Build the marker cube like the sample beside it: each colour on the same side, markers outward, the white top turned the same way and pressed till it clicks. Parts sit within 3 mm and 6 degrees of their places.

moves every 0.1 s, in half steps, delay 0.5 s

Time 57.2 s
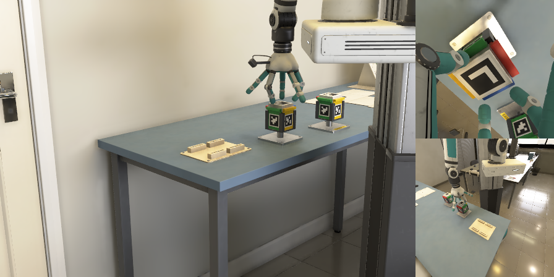C516 R558584671500600500572500569064t500461646i612464630m523532646r476533646l387463629e568426637

Rt500513494i496501504m493490495r507489495l503501503
Rt500501500i501500500m499498500r501498500l500501500
R500504498t500501500i501500499m499499500r501499500
R500508498t500509496i499500501m494492496r506492496l502501501
R500512498t500499502i501499499m501501501r500500501l498499498
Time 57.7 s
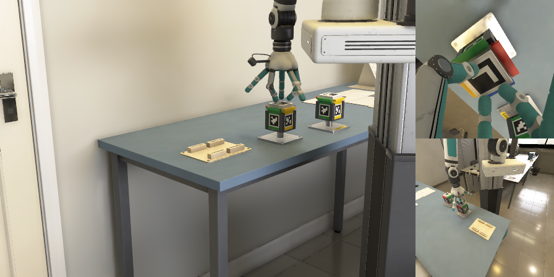C516 R558584670500600500572500569033t500477646i612464629m514520646r485521646l387463629e568425637

R500514500t500503499i501499499m498497499r502497499l498499498
R500516500t500493504i503499497m504505503r497504503l496498496
R500516500l496499496
R500522498t500494503m504504503r497504503
R500526498t500493504m504505504r497505504l496499496
